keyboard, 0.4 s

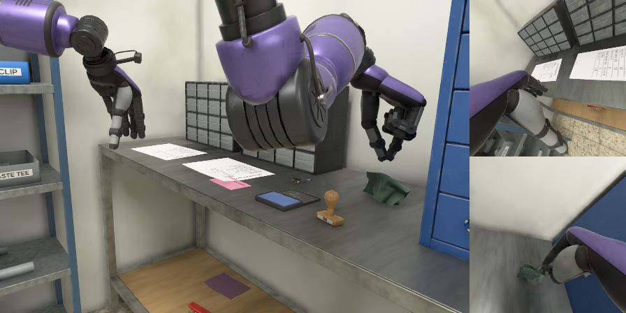R 410 194 942, 5 100 0, 100 -5 7, 0, tips 26 74 215, 30 93 218, 12 79 110, -18 75 98, -39 74 89. L -348 198 1160, 0 100 0, -11 0 -99, 168, tips 26 19 216, 37 -182 218, 7 -183 219, -22 -184 213, -49 -181 180. Camera 1207, 0 22 98, 100 -1 0

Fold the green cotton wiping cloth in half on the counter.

R> d20 r4 i1 l15 thumb -2 -18 8 index -3 17 8 middle -1 -2 19 ring 0 -6 19 little 1 -4 15
